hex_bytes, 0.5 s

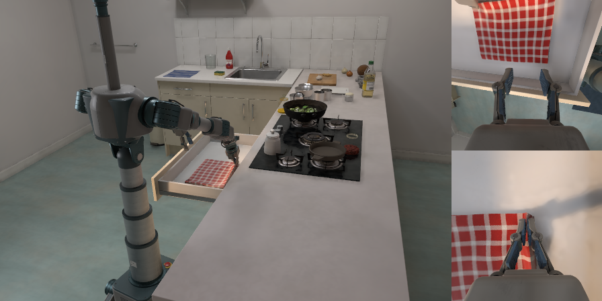R 23 1005 2018, 17 87 47, 94 0 -34, 3. L -234 809 1847, 27 96 12, -32 21 -93, 51. Base. Camera 1792, -2 42 91, 100 4 0

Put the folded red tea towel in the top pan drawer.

80181C7FC800800800F1F7FA7FA7F880080080078E800800800
